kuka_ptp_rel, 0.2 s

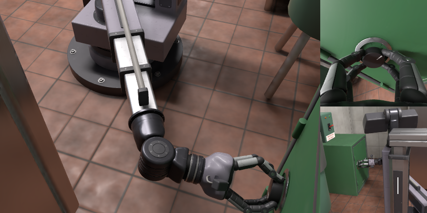R joints -32 114 114 80 -66 47, 612 618 309, -14 98 -16, 75 0 -67, 36, tips 19 -26 146, 18 26 146, -18 25 146, -18 -25 146. Torso joints 19. Camera 1001 516 950, -62 -22 -75, -34 94 0

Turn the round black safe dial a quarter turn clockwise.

PTP_REL {A1 0.08, A2 1.1, A3 1.1, A4 -0.07, A5 -0.75, A6 2.16}
GRIP(21.1)
